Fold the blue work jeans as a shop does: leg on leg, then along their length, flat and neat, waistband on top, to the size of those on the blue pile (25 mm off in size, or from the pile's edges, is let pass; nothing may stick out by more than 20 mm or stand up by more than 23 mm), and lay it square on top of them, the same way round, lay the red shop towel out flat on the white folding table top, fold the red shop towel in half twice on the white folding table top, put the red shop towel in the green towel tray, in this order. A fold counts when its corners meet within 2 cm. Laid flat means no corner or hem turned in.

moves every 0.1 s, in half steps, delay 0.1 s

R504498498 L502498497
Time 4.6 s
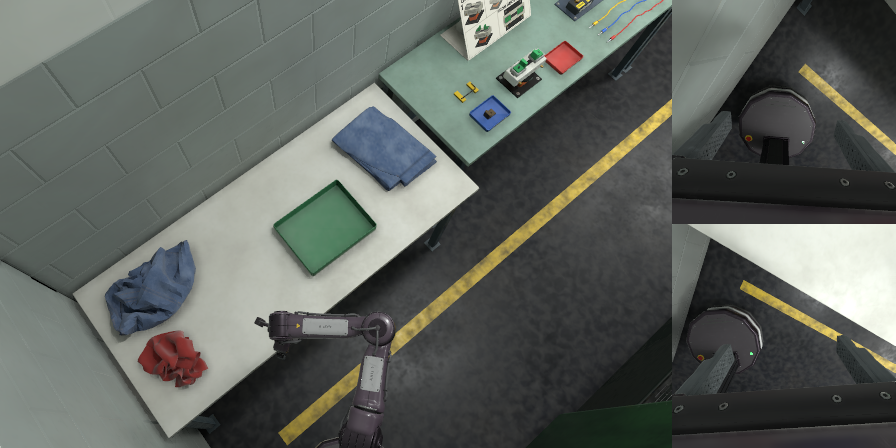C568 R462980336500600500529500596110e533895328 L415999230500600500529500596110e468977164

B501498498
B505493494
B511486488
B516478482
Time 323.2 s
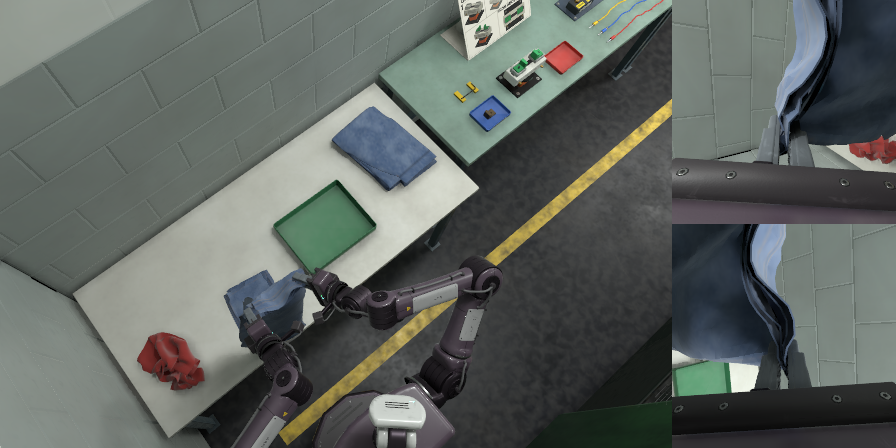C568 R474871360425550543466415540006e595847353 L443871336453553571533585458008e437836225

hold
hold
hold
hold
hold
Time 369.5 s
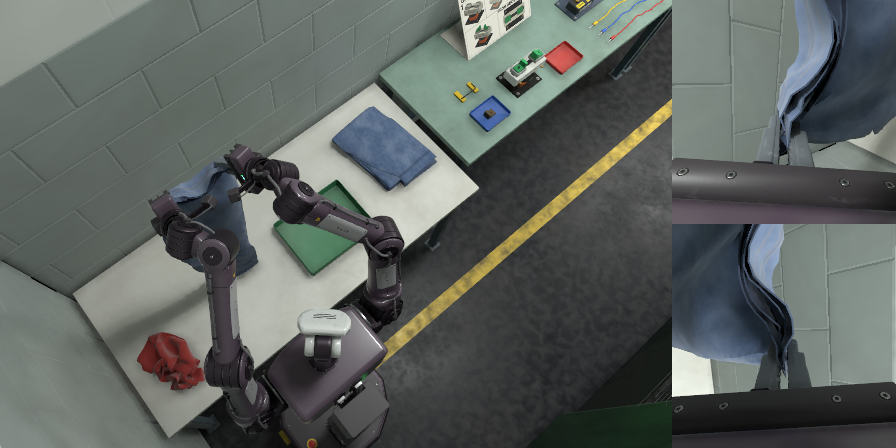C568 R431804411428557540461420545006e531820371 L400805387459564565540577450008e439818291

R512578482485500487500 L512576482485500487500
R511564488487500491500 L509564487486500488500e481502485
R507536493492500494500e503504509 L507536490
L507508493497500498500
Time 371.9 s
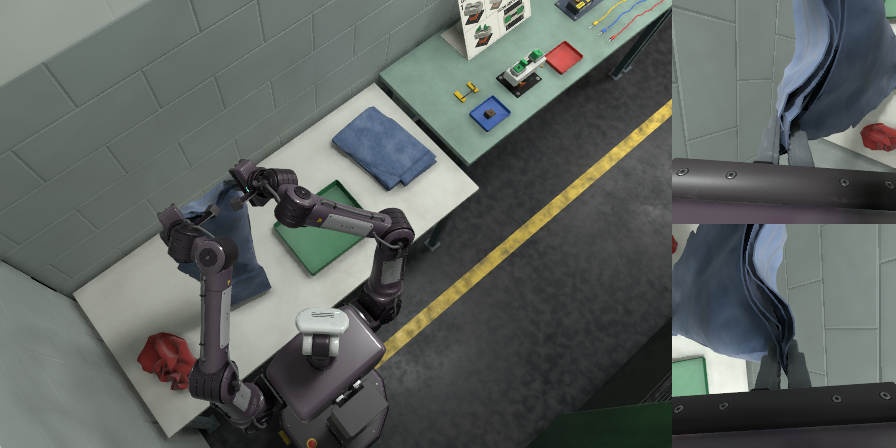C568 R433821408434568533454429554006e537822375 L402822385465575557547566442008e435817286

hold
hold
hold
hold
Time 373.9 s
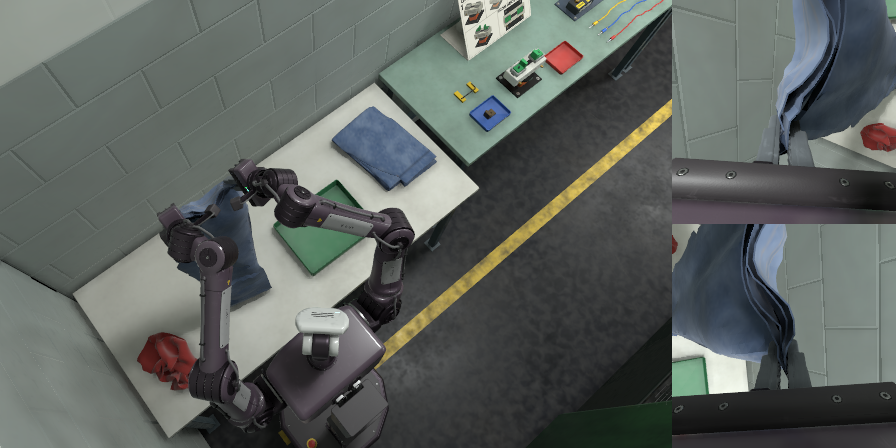C568 R433821408434568533454429554006e537822375 L402822385465575557547566442008e435817286

hold
hold
hold
hold
B495499500
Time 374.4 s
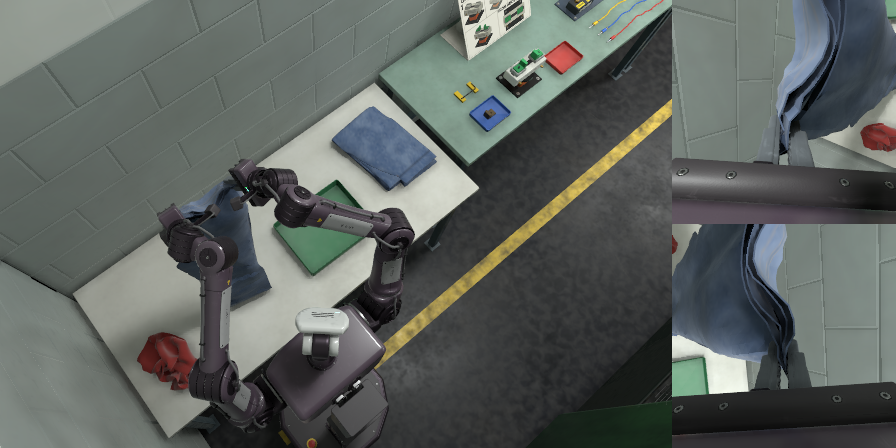C568 R433821408434568533454429554006e537822375 L402822385465575557547566442008e435817286

B483498500
B468496500
B455495500
B449494500
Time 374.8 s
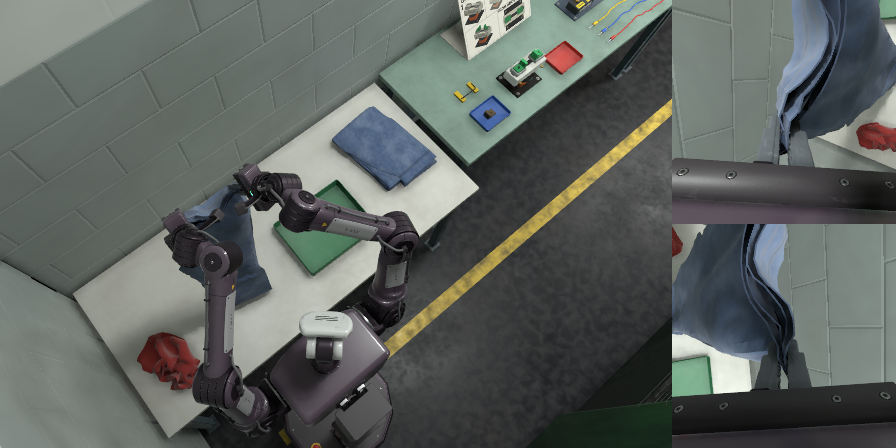C568 R438822404434568532454430554006e543822370 L406823380466575556548566441008e440817280

B450494500
B458495500
B472497500
B488499500
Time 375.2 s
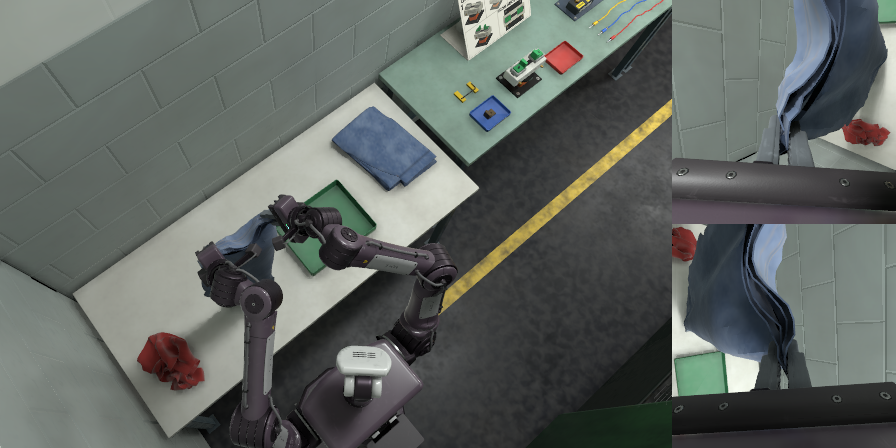C568 R459819383433567533455428553006e559822353 L428820359464574557546567443008e457818265

hold
hold
hold
hold
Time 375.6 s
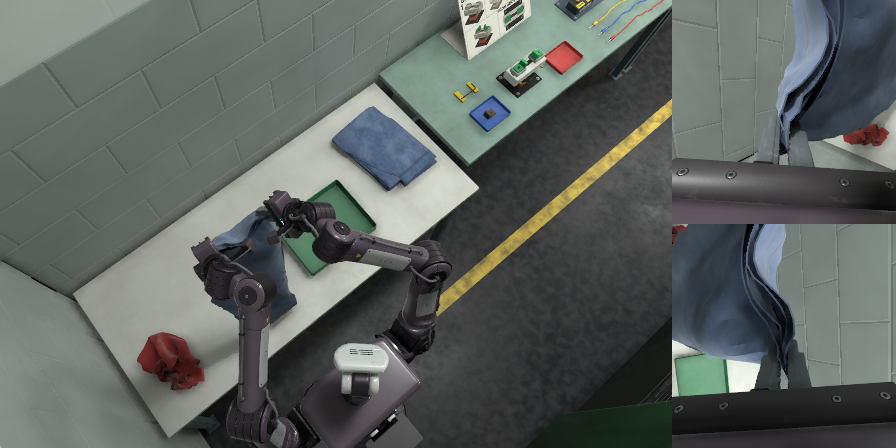C568 R453823390435568532454430554006e559822353 L421823366466575556548565441008e457818265

hold
hold
hold
hold
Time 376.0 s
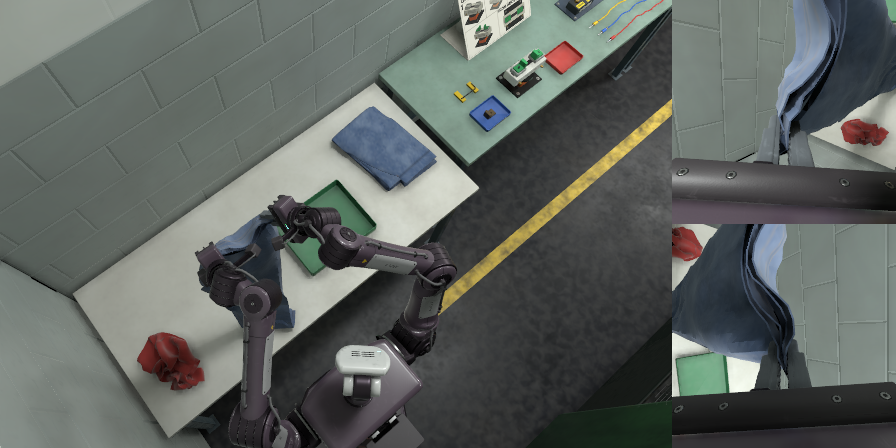C568 R457820384434567533455429553006e560821353 L426820360465574557547567442008e458817263

hold
R492502504500500500500 L492502504
R503496492502500501500
hold
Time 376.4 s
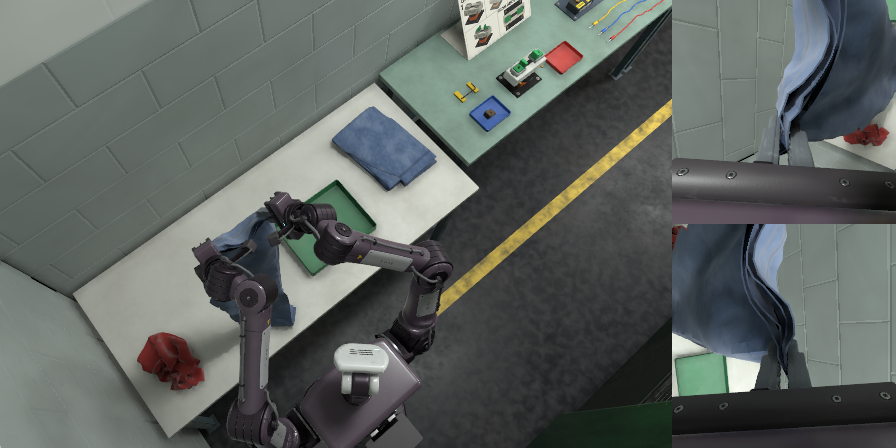C568 R454822388434568533454429554006e559822353 L423822364465575556547566442008e457818264

hold
L510494490
hold
hold
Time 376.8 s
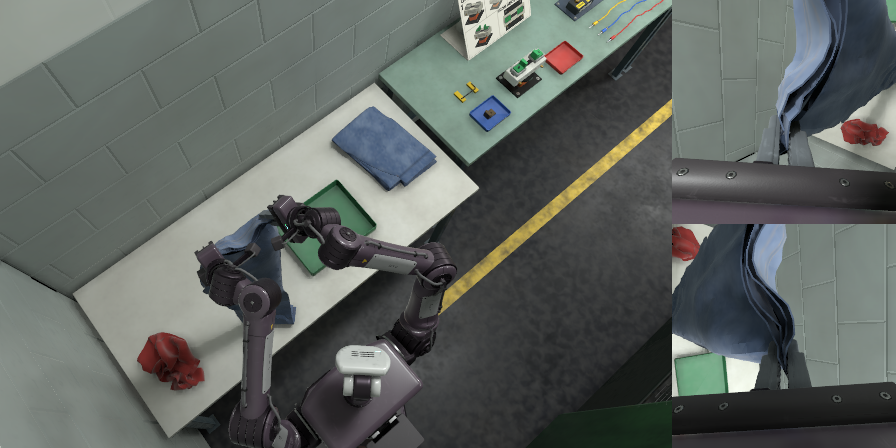C568 R457820385434567533455428553006e560822353 L426821361465574557547567442008e458817263

hold
hold
hold
hold
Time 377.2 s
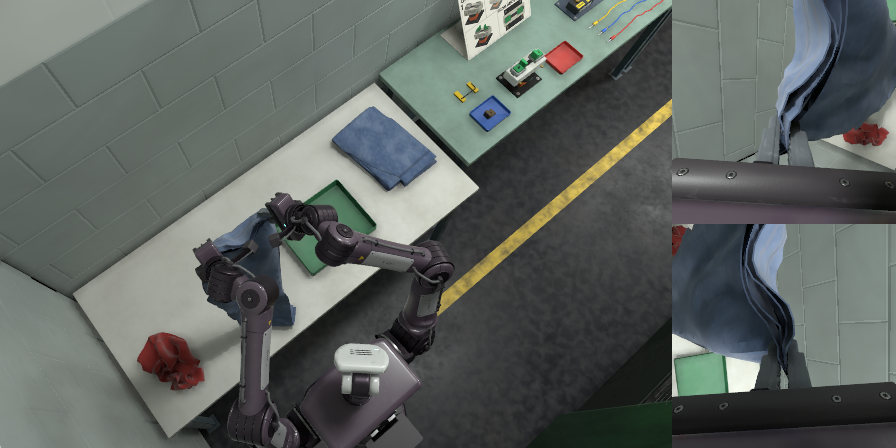C568 R455821387434567533454429554006e560822353 L424822363465575557547566442008e458817264

hold
hold
hold
hold
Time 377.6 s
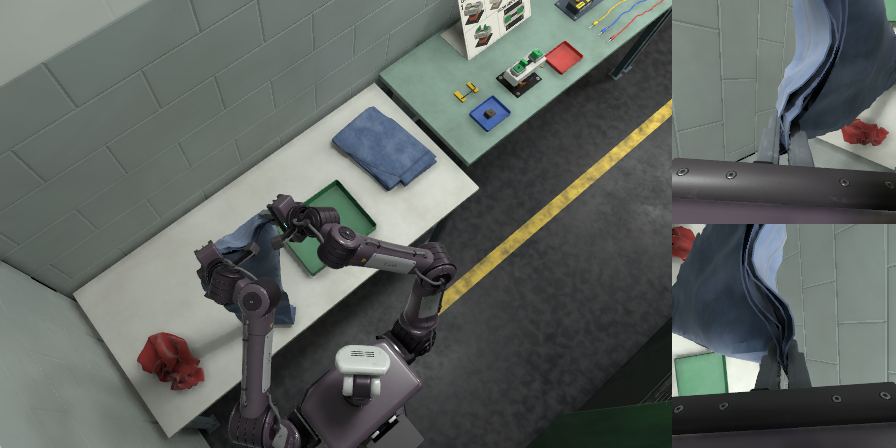C568 R456821386434567533455429553006e560822353 L425821362465574557547566442008e458817264

hold
hold
hold
hold
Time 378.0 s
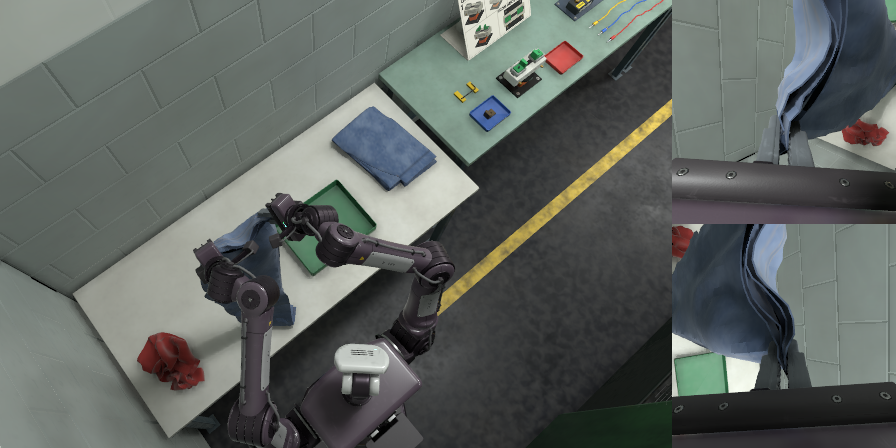C568 R455821386434567533454429554006e560822353 L424822363465575557547566442008e458817264

hold
hold
hold
hold
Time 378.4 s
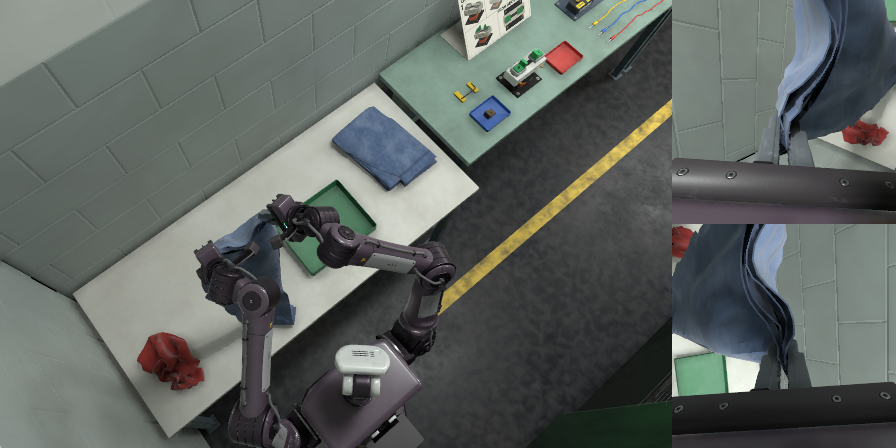C568 R456821386434567533455429553006e560822353 L425821362465574557547566442008e458817264

hold
hold
hold
hold
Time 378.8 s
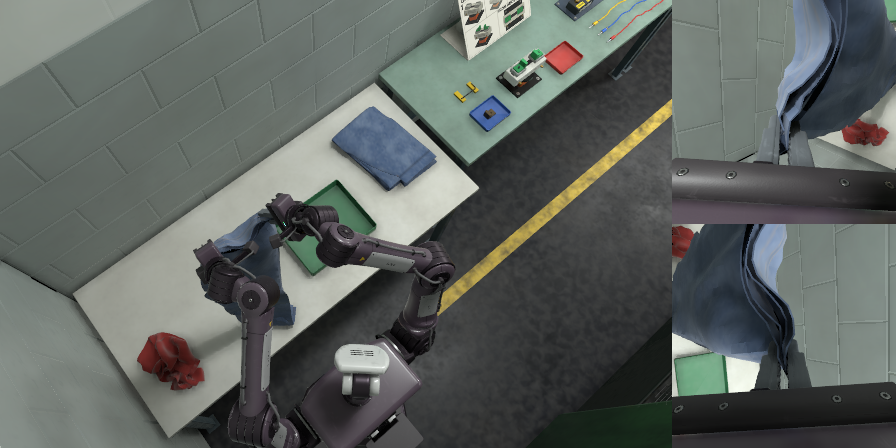C568 R456821386434567533455429553006e560822353 L425822362465575557547566442008e458817264

hold
hold
hold
hold
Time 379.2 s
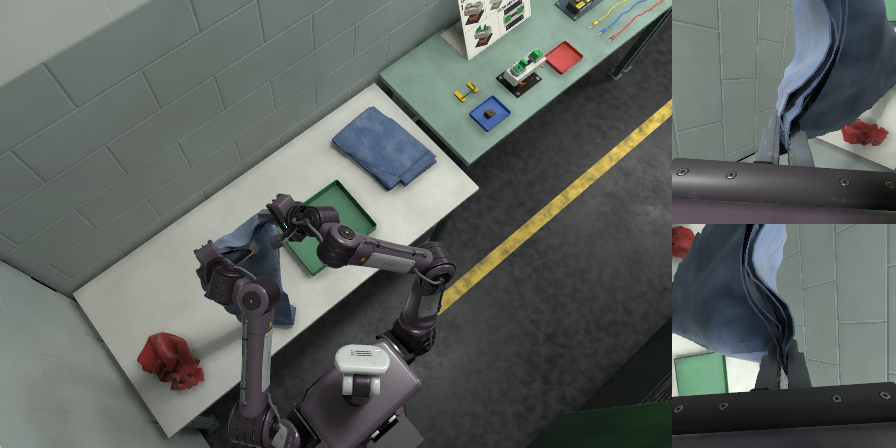C568 R456821386434567533455429553006e560822353 L425821362465575557547566442008e458817264

R502498497
hold
hold
hold
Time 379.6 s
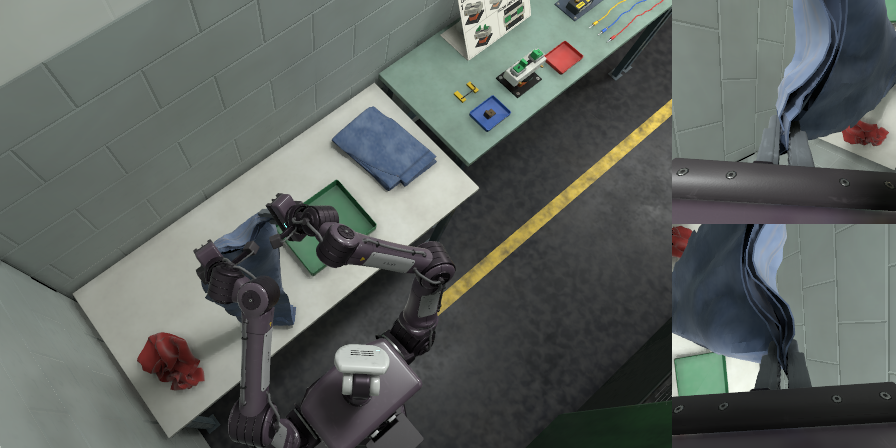C568 R456821386434567533455429553006e560822353 L425821362465575557547566442008e458817264

hold
hold
hold
R498490503502500501500 L496490502503500502500
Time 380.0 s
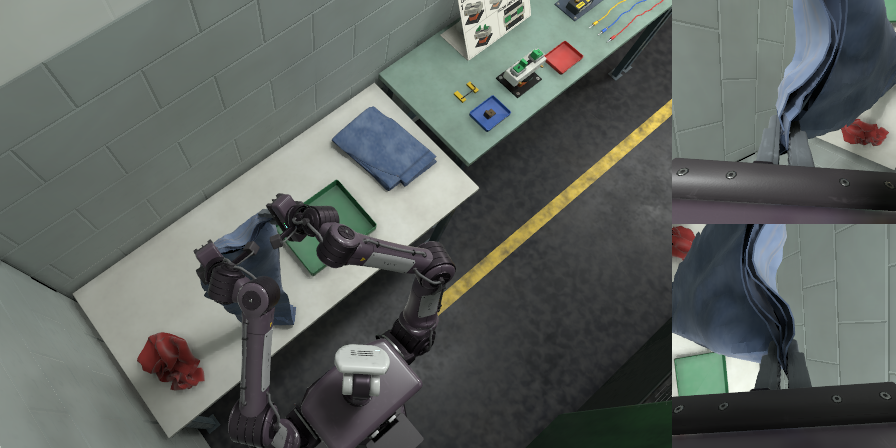C568 R456821386434567533455429553006e560822353 L425821362465575557547566442008e458817264

R493482510505500503500 L492482509507500504500
R490478510505500503500 L490478510507500504500
R490476510504500505500 L492478509504500505500
R493476510505500506500 L492476509505500506500
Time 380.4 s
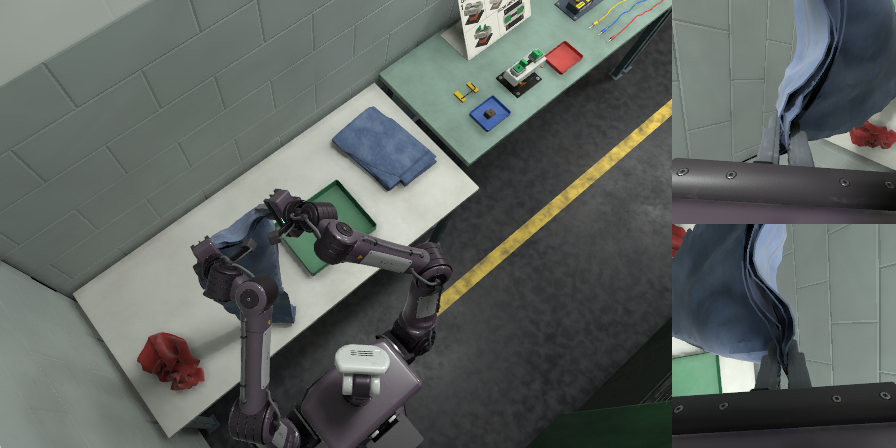C568 R454817389432565535456427552006e558821352 L423818365463571559545570444008e458818265

R495476511507500504500 L492476512507500504500
R493476510505500503500 L493476510507500504500
R490476510505500503500 L492476509507500504500
R489476509505500503500 L490478508508500506500
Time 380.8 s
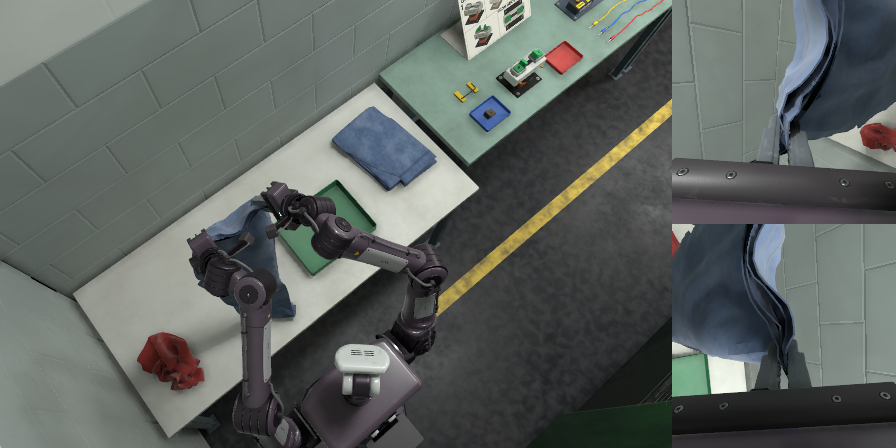C568 R452813392430562537458423549006e555821351 L420813368460568562542573447008e459818269

R489478509504500505500 L490480508508500506500
R492480509505500506500 L490478508507500504500
R495478511507500504500 L492476509507500504500
R497478512507500504500 L495476511505500506500
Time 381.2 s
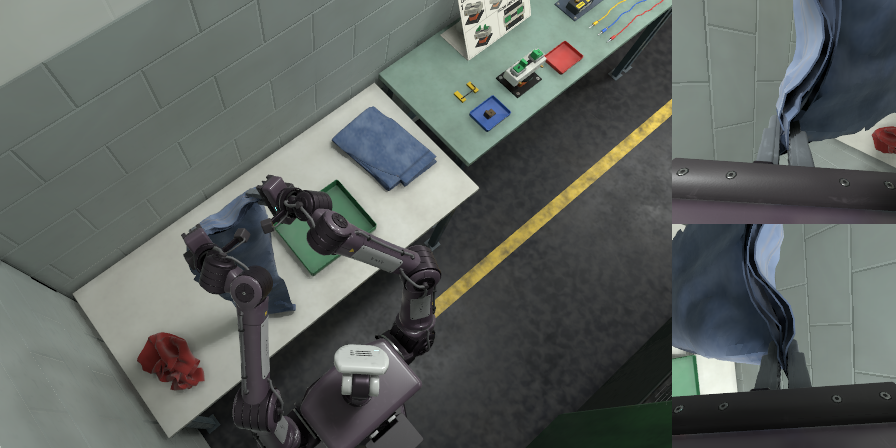C568 R449808395429558539460421546006e552821350 L417809371458564565540577450008e460819271

R494478513505500506500 L493476510507500507500
R492478512504500505500 L492476512508500506500
R489476509505500503500 L489476509507500504500
R487476508507500504500 L488478507507500504500
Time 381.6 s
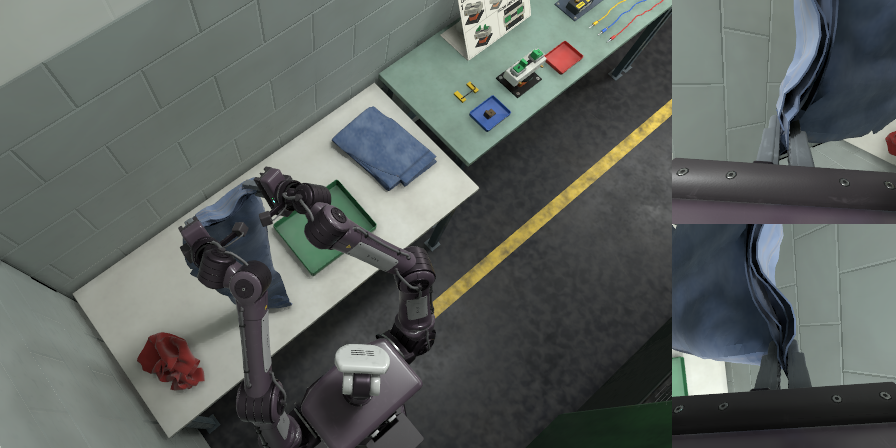C568 R447803399427554541463418543006e546821348 L415804375456559568537581454008e461820276

R489478512507500504500 L489478505508500506500
R490476510507500504500 L491476506508500506500
R492476509505500506500 L492476509508500506500
R492478509504500505500 L492476509508500506500
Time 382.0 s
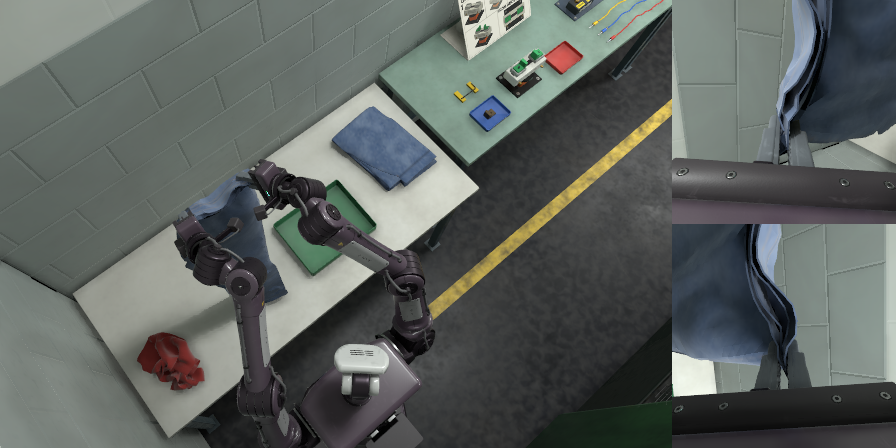C568 R443799402425550543465415540006e542821347 L412800378454554571534584458008e461821279

R494478513505502503500 L492476509505500506500
R492478512507500504500 L493478510505500506500
R493478510505500506500 L493480510508500506500
R499484504 L498486503
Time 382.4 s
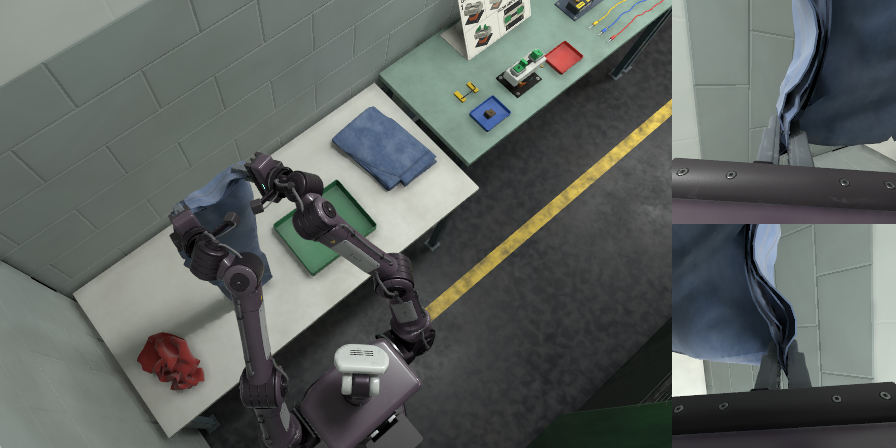C568 R441795406424547544468413537006e536822346 L410796381452549573531587461007e461823283

R502492497
hold
hold
hold
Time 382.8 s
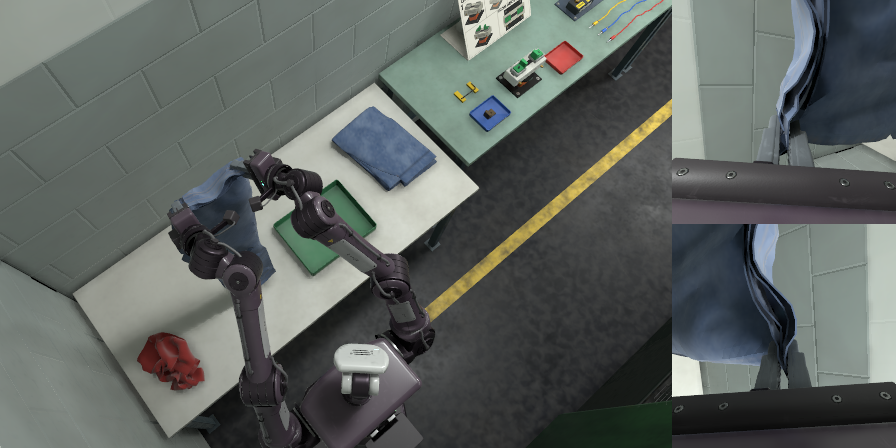C568 R441794406423547544468413537006e535822345 L410795381452549573530587462007e461823283

hold
hold
hold
B501500500
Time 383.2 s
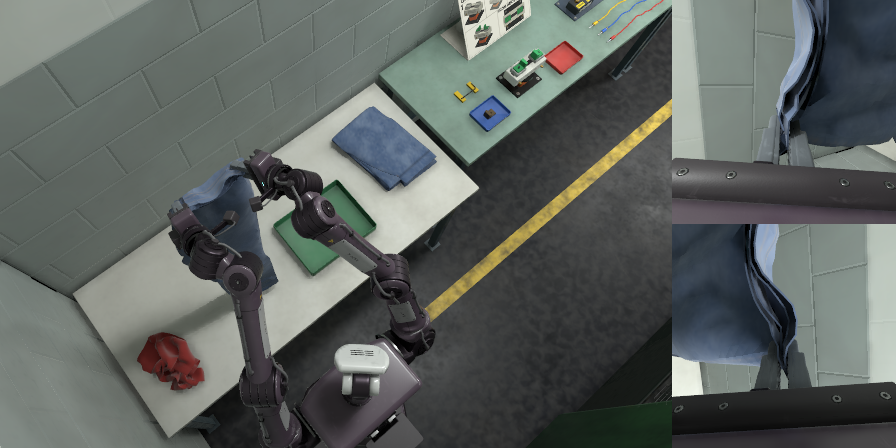C568 R441794406424547544468413537006e535822346 L410795381452549573531587462007e461823283

L503496495 B507500500
B515501500
B523502501
B529502501
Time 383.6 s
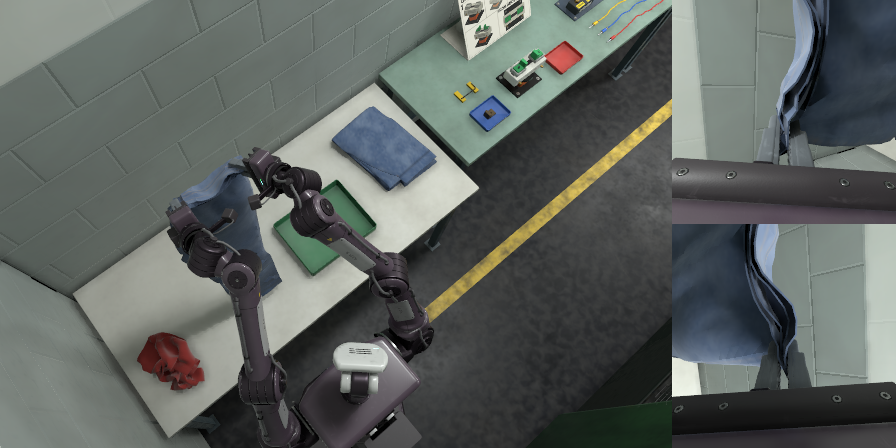C568 R440793408423546545469412537006e532822348 L408795383452548573530588462008e459823286

B535502501
B540503501
B543503501
B543503501
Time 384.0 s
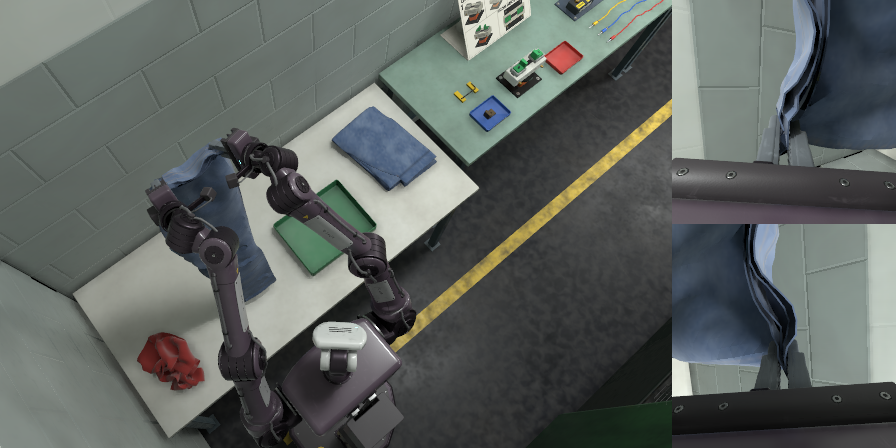C568 R426795422423547544468413537006e521823359 L395796397452549573531587462007e449823298

B543503501
B542503501
B539502502
B535502502
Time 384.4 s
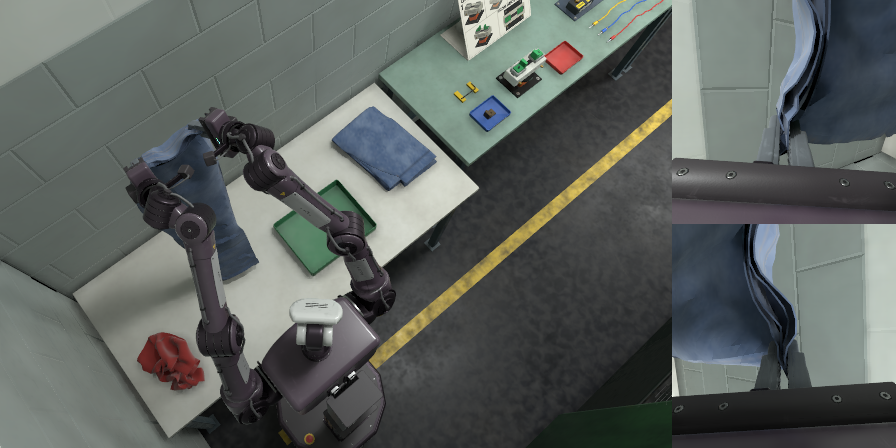C568 R411794436423547544468413537006e506822376 L380795411451549573531587462007e433823314

R502498497502500501500 B530502501
B524502500
R508496491 B516501500
B508501500
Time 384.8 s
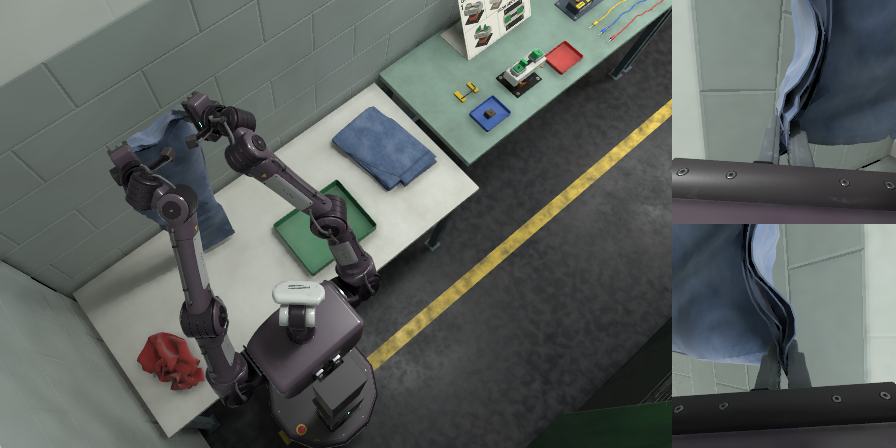C568 R403794444423547544468413537006e499822383 L372796419451549572531587462007e426823320

hold
hold
hold
hold
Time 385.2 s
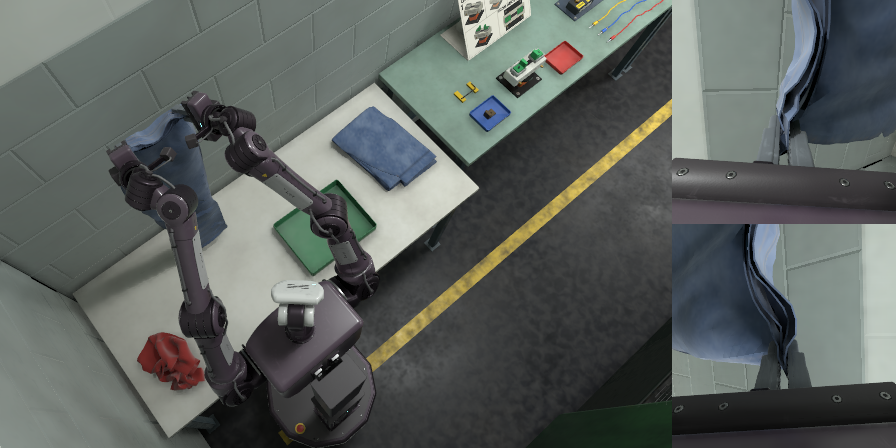C568 R404793443423546544468412536006e498822384 L373794418451548573531588463007e425823321

hold
hold
hold
hold
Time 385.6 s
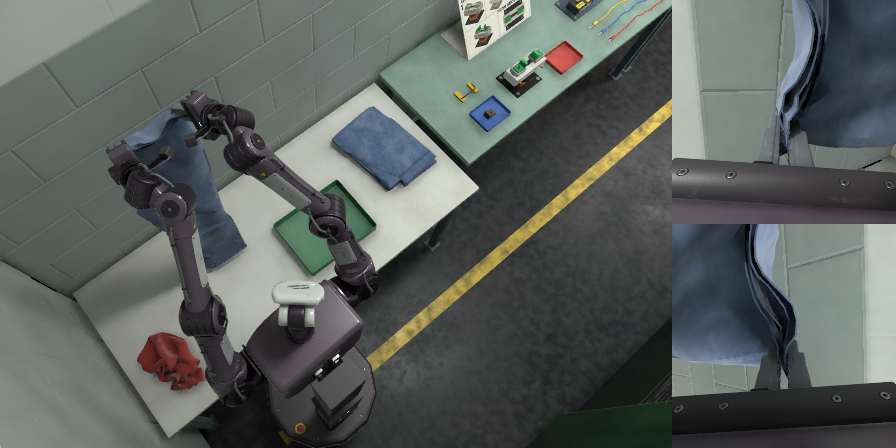C568 R402795445423547544468413537006e497822385 L371796420451549572531587462008e424823322

hold
hold
R504500493 L504500493500500500500
hold
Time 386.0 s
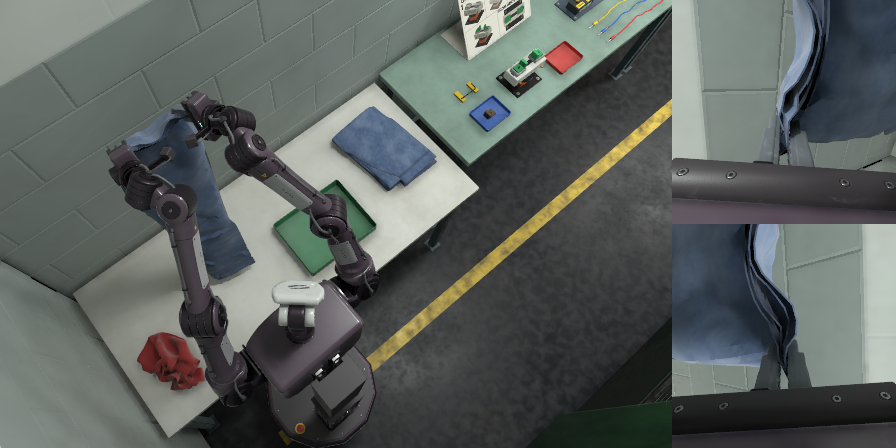C568 R404794444423546544468412536006e498822385 L373795418451549573531587462007e425823322

hold
hold
hold
hold
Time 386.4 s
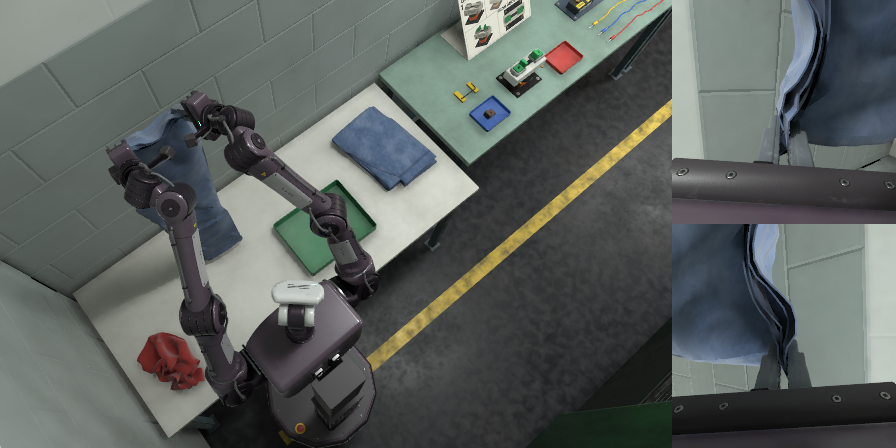C568 R403795445423547544468413537006e498822385 L372796420451550572531587461007e425823323

L505494489
hold
hold
hold
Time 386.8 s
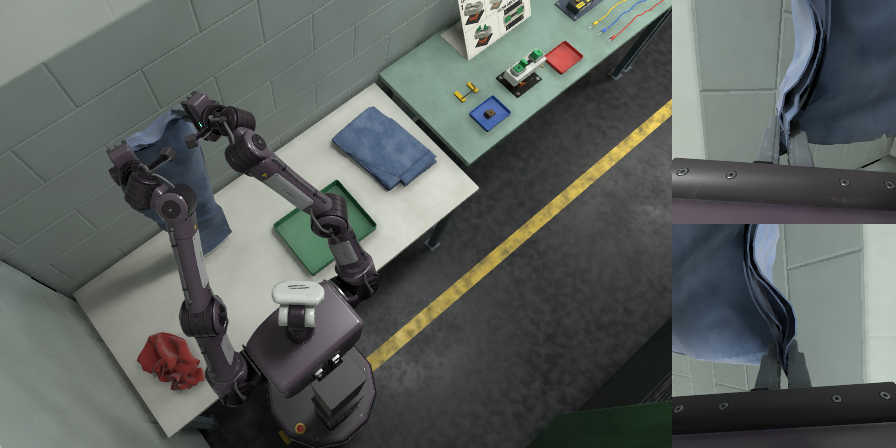C568 R403794444423546544468413537006e498822385 L372795419451549572531587462007e425823322

hold
R501498498
hold
hold
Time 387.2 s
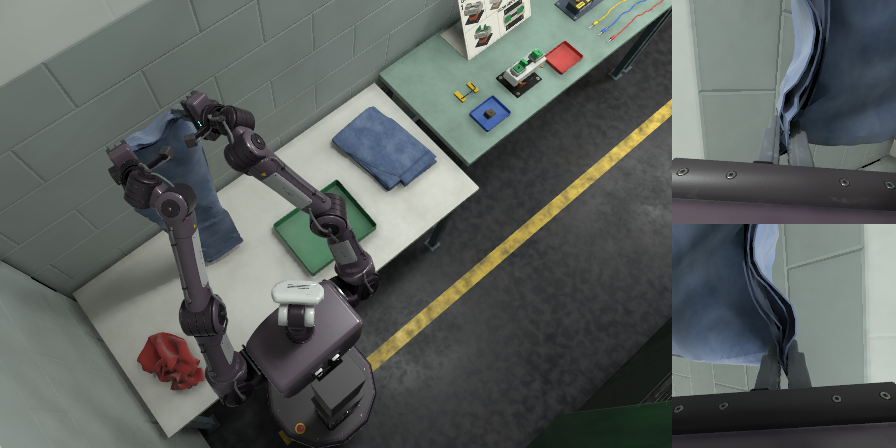C568 R403794445423547544468413537006e498822385 L372796419451549572531587462008e425823322

hold
hold
hold
hold
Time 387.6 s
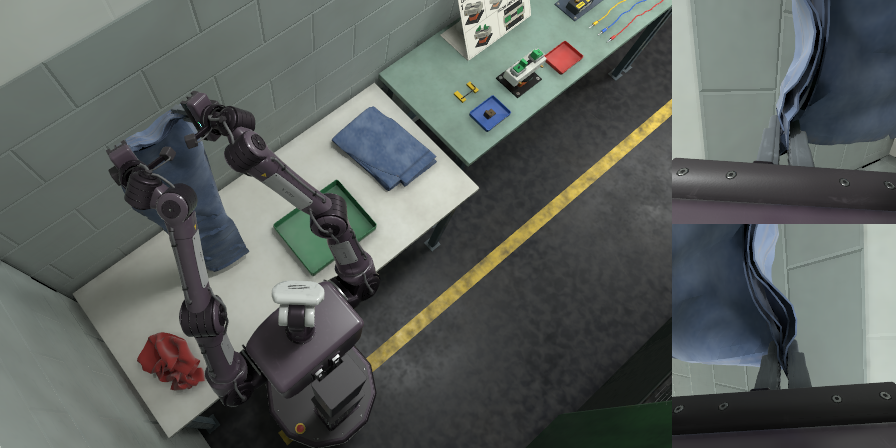C568 R403794444423546544468413537006e498822385 L372796419451549572531587462007e425823322

hold
hold
hold
hold
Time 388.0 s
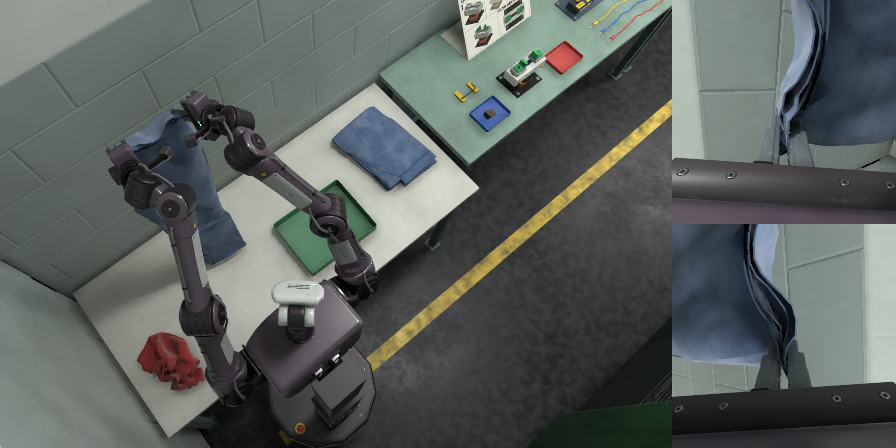C568 R403794444423546544468413537006e498822385 L372796419451549572531587462007e425823322

hold
hold
hold
hold
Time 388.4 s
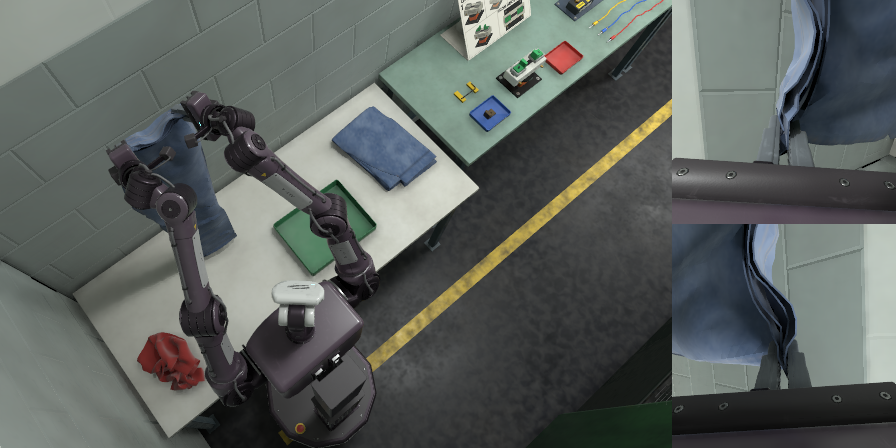C568 R403794444423546544468413537006e498822385 L372796419451549572531587462007e425823322

hold
hold
hold
hold
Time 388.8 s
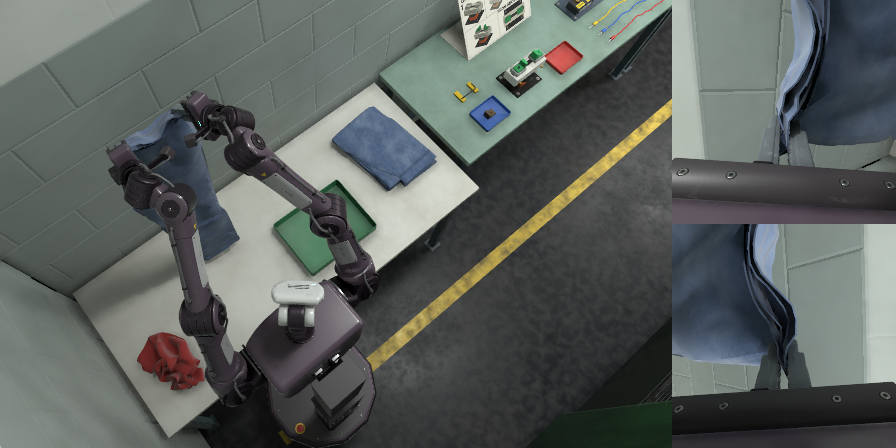C568 R403794444423546544468413537006e498822385 L372796419451549572531587462007e425823322

hold
hold
hold
hold
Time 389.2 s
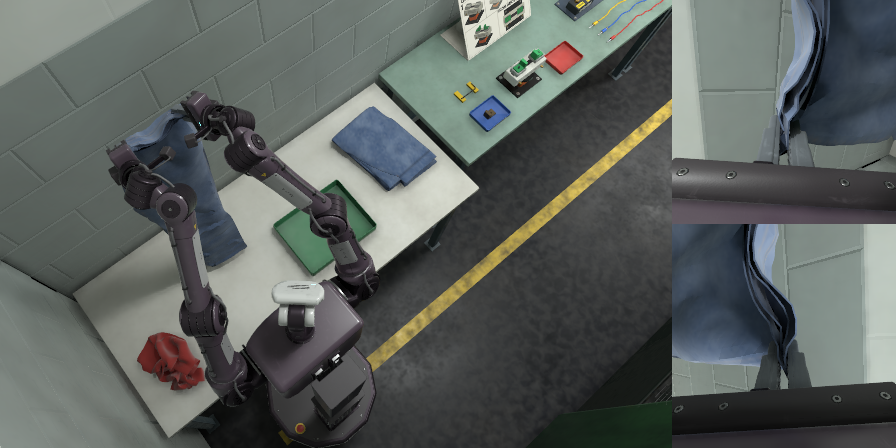C568 R403794444423546544468413537006e498822385 L372796419451549572531587462008e425823322

hold
hold
hold
hold
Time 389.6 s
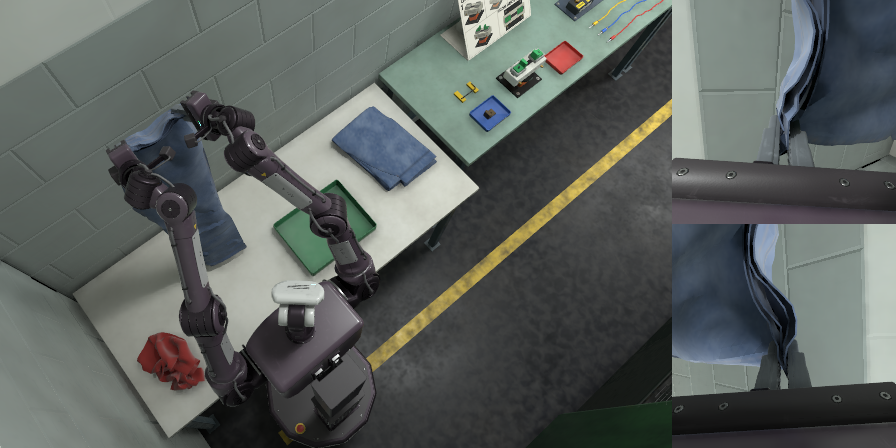C568 R403794444423546544468413537006e498822385 L372796419451549572531587462007e425823322

hold
hold
hold
hold
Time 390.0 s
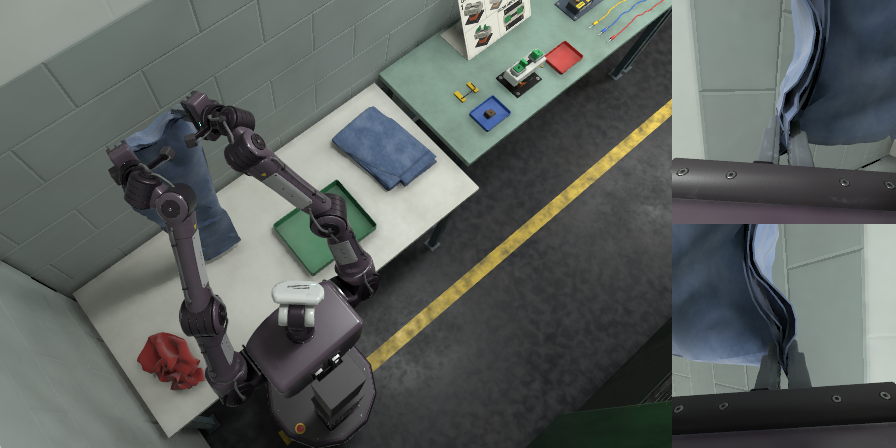C568 R403794444423546544468413537006e498822385 L372796419451549572531587462007e425823322

hold
hold
hold
hold
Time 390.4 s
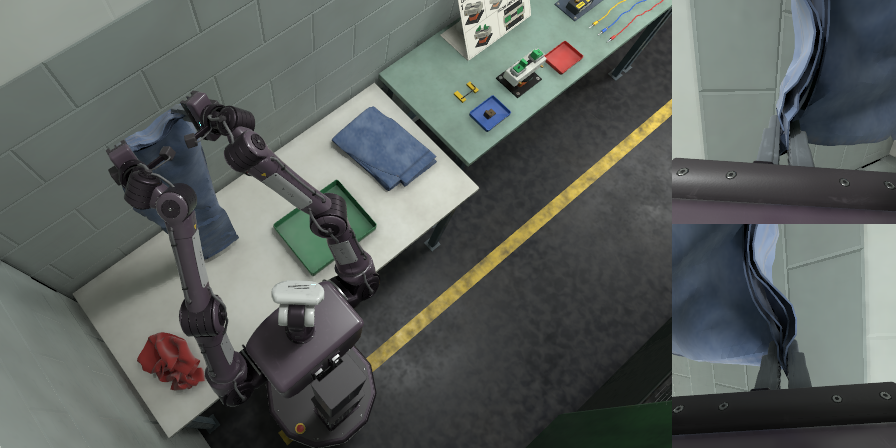C568 R403794444423546544468413537006e498822385 L372796419451549572531587462007e425823322

hold
hold
hold
hold
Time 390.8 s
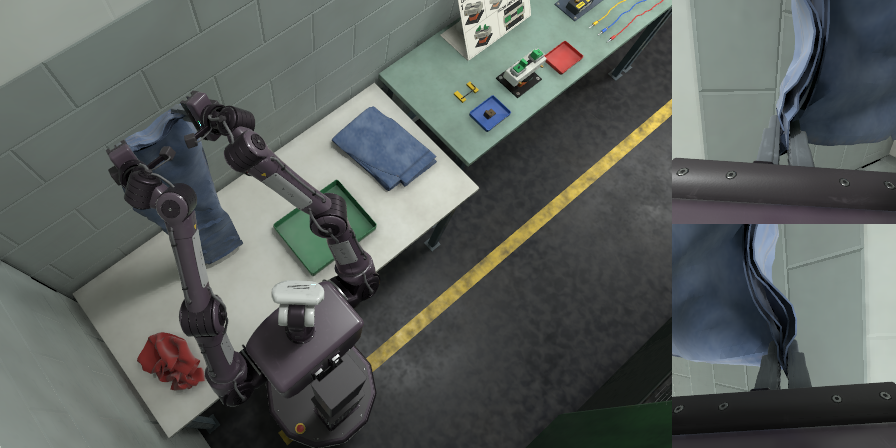C568 R403794444423546544468413537006e498822385 L372796419451549572531587462007e425823322

hold
hold
hold
hold
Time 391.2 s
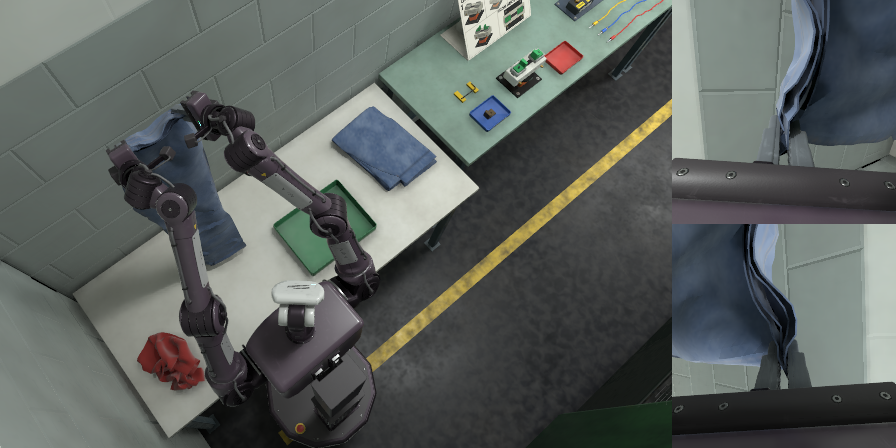C568 R403794444423546544468413537006e498822385 L372796419451549572531587462007e425823322

hold
hold
hold
hold
